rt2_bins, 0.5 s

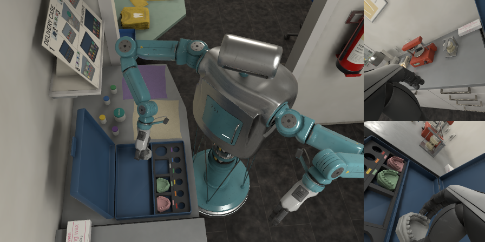R 422 -183 95, 0 0 -100, 90 45 0, 51, tips 15 10 124, 21 74 125, 4 78 125. L 329 416 419, 0 0 -100, -100 0 0, 96, tips 15 12 123, 21 -106 124, 4 -106 125. Base. Camera 827 399 1454, -40 -36 -84, -71 70 4

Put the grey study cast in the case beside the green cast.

0 117 174 120 129 129 196 158 128 128 128 128 128 128 128 128 128 128 128 128 128 128 128 0 128 128 128 128 128 128 128 128 128 128 128 128
